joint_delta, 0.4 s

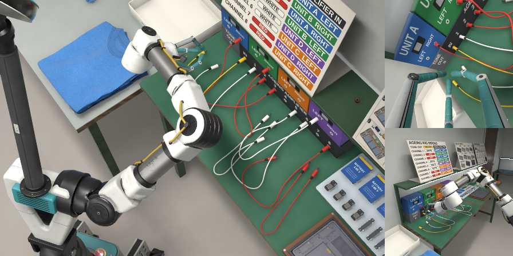R joints -19 139 53 106 -107 80 92, 731 -283 112, 65 -42 -63, -53 34 -78, 14, tips 0 -14 200, 11 6 200, -12 6 200. Torso joints 119. Base. Camera -341 -786 1829, 41 22 -89, 33 -94 -9

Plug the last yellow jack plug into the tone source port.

R374529600523443559573499t500500499i500500500m500500500 B500500500
